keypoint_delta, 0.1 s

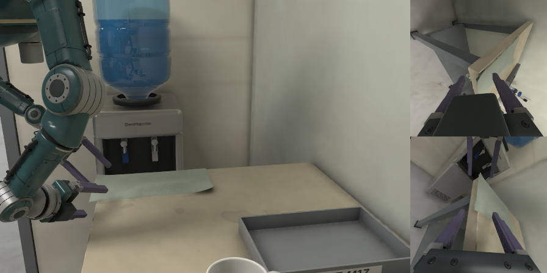R -259 400 797, 34 43 84, 66 -74 11, 66. L -288 400 958, 73 61 -31, 66 -74 11, 66. Camera 409, 0 30 96, 100 0 0

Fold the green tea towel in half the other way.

R505503512503497501497503500 L508502496497503499503497501
